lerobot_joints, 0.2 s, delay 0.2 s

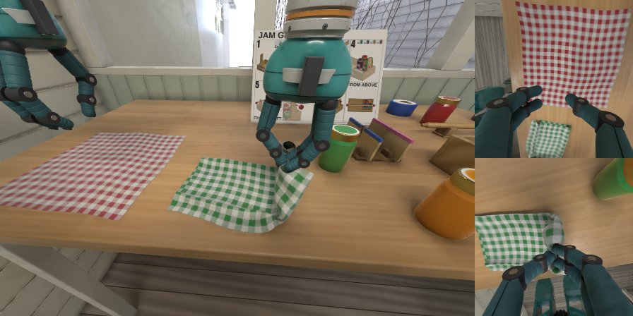R joints 88 41 -78 106 -93 84 1, 400 -50 80, 0 0 -100, -14 -99 0, 0, tips 0 -7 146, 12 5 147, -12 6 147. L joints 84 79 -75 110 -83 82 49, 422 296 131, 0 0 -100, 100 -1 0, 35, tips 0 26 145, 12 -26 147, -12 -25 146. Torso joints 486. Base. Head 5 35. Camera 196 8 219, 82 7 -57, 9 -100 0
{"right_j1.pos": 88.5, "right_j2.pos": 41.5, "right_j3.pos": -77.5, "right_j4.pos": 105.9, "right_j5.pos": -92.8, "right_j6.pos": 83.8, "right_j7.pos": 0.7, "right_grip.pos": 0, "right_thumb_x.pos": 0.0, "right_thumb_y.pos": -7.0, "right_thumb_z.pos": 146.0, "right_index_x.pos": 11.5, "right_index_y.pos": 5.3, "right_index_z.pos": 146.8, "right_middle_x.pos": -11.5, "right_middle_y.pos": 5.5, "right_middle_z.pos": 147.0, "left_j1.pos": 83.9, "left_j2.pos": 79.3, "left_j3.pos": -75.2, "left_j4.pos": 110.4, "left_j5.pos": -83.3, "left_j6.pos": 82.4, "left_j7.pos": 48.8, "left_grip.pos": 28, "left_thumb_x.pos": 0.0, "left_thumb_y.pos": 26.5, "left_thumb_z.pos": 145.4, "left_index_x.pos": 11.5, "left_index_y.pos": -25.6, "left_index_z.pos": 146.7, "left_middle_x.pos": -11.5, "left_middle_y.pos": -25.2, "left_middle_z.pos": 146.3, "t1.pos": 485.8, "forward.pos": 0.0, "left.pos": 0.0, "turn_left.pos": 0.0, "pan.pos": 5.1, "tilt.pos": 35.1}

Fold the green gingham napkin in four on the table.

{"right_j1.pos": 89.9, "right_j2.pos": 39.6, "right_j3.pos": -76.9, "right_j4.pos": 104.2, "right_j5.pos": -91.7, "right_j6.pos": 84.7, "right_j7.pos": 1.2, "right_grip.pos": 0, "right_thumb_x.pos": 0.0, "right_thumb_y.pos": 2.1, "right_thumb_z.pos": 141.7, "right_index_x.pos": 11.5, "right_index_y.pos": 0.3, "right_index_z.pos": 144.3, "right_middle_x.pos": -11.5, "right_middle_y.pos": -1.3, "right_middle_z.pos": 144.1, "left_j1.pos": 83.9, "left_j2.pos": 79.3, "left_j3.pos": -75.2, "left_j4.pos": 110.4, "left_j5.pos": -83.3, "left_j6.pos": 82.4, "left_j7.pos": 48.8, "left_grip.pos": 28, "left_thumb_x.pos": 0.0, "left_thumb_y.pos": 27.1, "left_thumb_z.pos": 145.3, "left_index_x.pos": 11.5, "left_index_y.pos": -25.0, "left_index_z.pos": 146.5, "left_middle_x.pos": -11.5, "left_middle_y.pos": -24.9, "left_middle_z.pos": 146.7, "t1.pos": 485.8, "forward.pos": 0.0, "left.pos": 0.0, "turn_left.pos": 0.0, "pan.pos": 5.1, "tilt.pos": 35.1}
